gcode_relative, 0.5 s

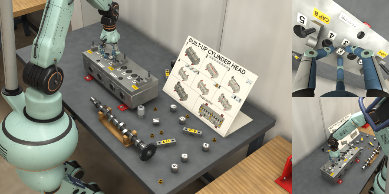R 394 160 965, 1 0 -100, 0 100 0, 32, tips 0 -26 146, 21 11 147, -20 11 147. Base. Camera -476 -1208 1988, 49 61 -62, 79 -62 1

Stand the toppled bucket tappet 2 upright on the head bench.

G91 G1 X-1.7 Y-4.8 Z26.9 A0.0 B0.0 C-1.0 S38.2
M100 (thumb) 0.0 -3.2 0.3
M100 (index) 3.3 2.7 0.0
M100 (middle) -4.4 2.8 0.0
